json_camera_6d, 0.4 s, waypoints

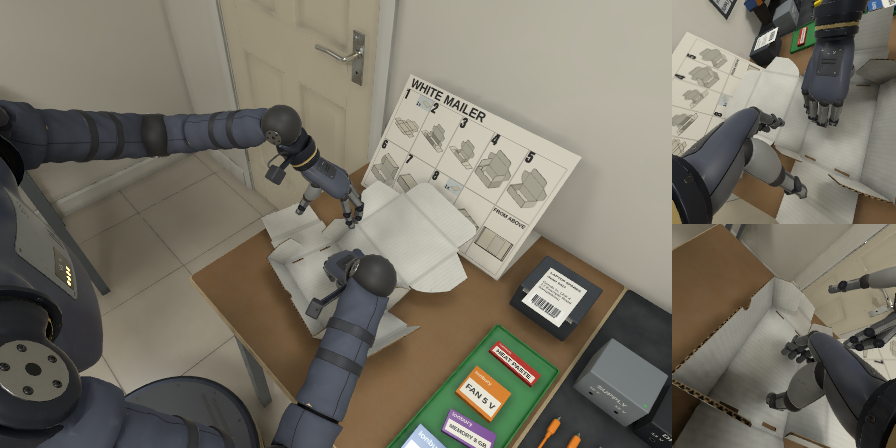R 18 138 867, 13 59 80, -50 -65 57, 67, tips 15 8 125, 21 89 126, 4 90 125, -13 90 121, -27 92 108. L -18 -16 883, -10 65 75, -98 -21 6, 96, tips 15 12 123, 21 -101 126, 4 -106 125, -13 -106 122, -28 -104 102. Base. Camera 1569, 1 -67 -75
{"right": {"position": [0.018, 0.138, 0.867], "rotation": [-0.855, 0.474, -0.212, -0.502, -0.654, 0.566], "gripper": 0.067, "thumb": [0.015, 0.008, 0.125], "index": [0.021, 0.089, 0.126], "middle": [0.004, 0.090, 0.125], "ring": [-0.013, 0.090, 0.121], "little": [-0.027, 0.092, 0.108]}, "left": {"position": [-0.018, -0.016, 0.883], "rotation": [-0.198, 0.727, -0.657, -0.975, -0.214, 0.057], "gripper": 0.096, "thumb": [0.015, 0.012, 0.123], "index": [0.021, -0.101, 0.126], "middle": [0.004, -0.106, 0.125], "ring": [-0.013, -0.106, 0.122], "little": [-0.028, -0.104, 0.102]}, "base": [0.000, 0.000, 0.000]}

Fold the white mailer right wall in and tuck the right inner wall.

{"right": {"position": [0.018, 0.158, 0.891], "rotation": [-0.855, 0.475, -0.207, -0.502, -0.657, 0.562], "gripper": 0.070, "thumb": [0.015, 0.004, 0.125], "index": [0.021, 0.089, 0.126], "middle": [0.004, 0.090, 0.125], "ring": [-0.013, 0.090, 0.121], "little": [-0.027, 0.092, 0.109]}, "left": {"position": [-0.007, -0.023, 0.892], "rotation": [0.093, 0.737, -0.670, -0.986, -0.026, -0.165], "gripper": 0.096, "thumb": [0.015, 0.011, 0.123], "index": [0.021, -0.105, 0.124], "middle": [0.004, -0.106, 0.125], "ring": [-0.013, -0.106, 0.122], "little": [-0.028, -0.104, 0.102]}, "base": [0.000, 0.000, 0.000]}
